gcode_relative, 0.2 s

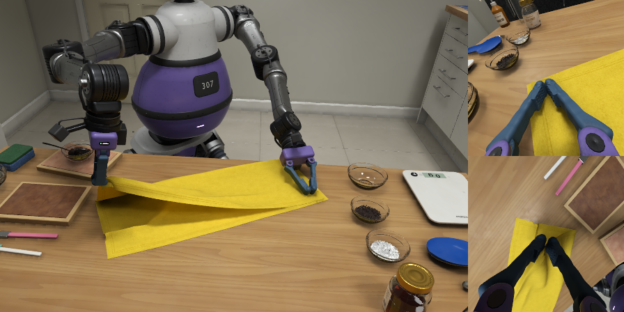R 563 -585 895, -7 -19 -98, -95 33 0, 2. L 770 -126 768, 82 -39 -42, -44 -90 -1, 0. Camera 1231 -802 1356, -64 56 -53, 65 76 2

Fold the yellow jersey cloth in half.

T1 G91 G1 X2.7 Y-8.0 Z-5.9 A0.0 B0.0 C0.0 S5.6
